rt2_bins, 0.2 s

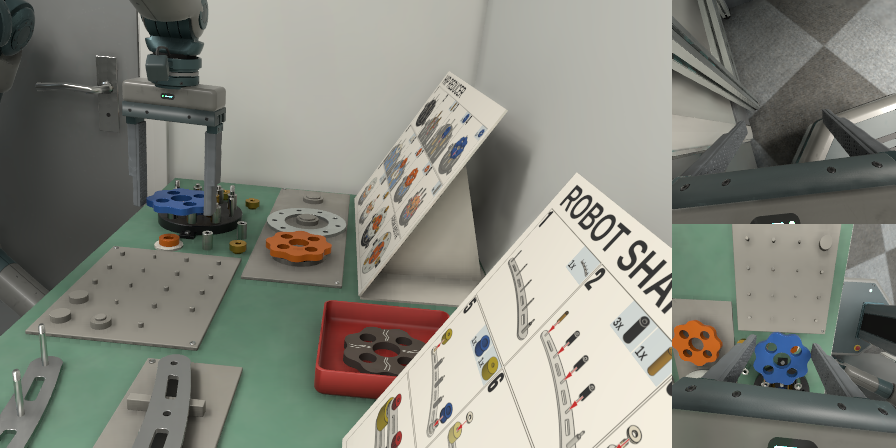R 480 -44 931, -1 -1 -100, -100 10 0, 93. L 287 191 298, 44 -10 -89, -20 -98 1, 128. Camera 728 -851 1218, -2 94 -35, 100 5 8

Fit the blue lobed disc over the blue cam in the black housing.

0 128 167 127 127 127 135 91 128 128 128 128 128 128 0
